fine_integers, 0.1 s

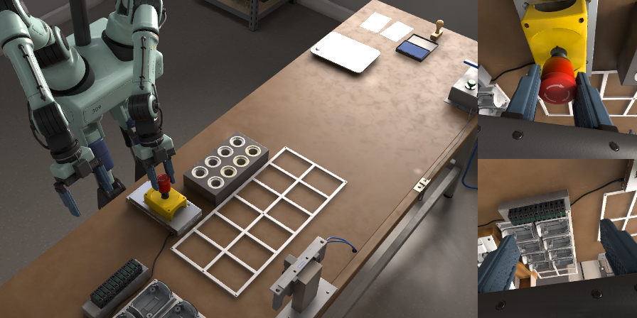R 462 -441 985, 41 1 -91, -1 100 1, 93. L 481 -222 877, 36 -11 -93, 30 95 0, 39. Camera 1344 -993 2140, -43 55 -71, 77 64 2
46168,-44116,98511,-74,27174,125,9321,48123,-22231,87741,4268,27276,-795,3861

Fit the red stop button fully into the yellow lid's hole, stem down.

46181,-44124,98546,-75,27171,125,9321,48107,-22247,87336,4244,27158,-838,2889
